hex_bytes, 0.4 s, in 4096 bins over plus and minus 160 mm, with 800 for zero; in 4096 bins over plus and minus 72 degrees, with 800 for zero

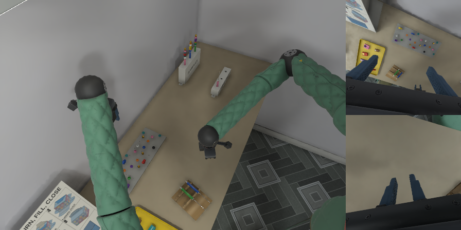R 155 1033 546, 13 98 16, 4 15 -99, 28. L -247 702 465, 0 100 0, 33 0 94, 110. Base. Camera 1123, -2 80 60, 100 2 0

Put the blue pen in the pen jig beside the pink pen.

6D5AA37A67D074E9B2BEA800800800800800800000800800800
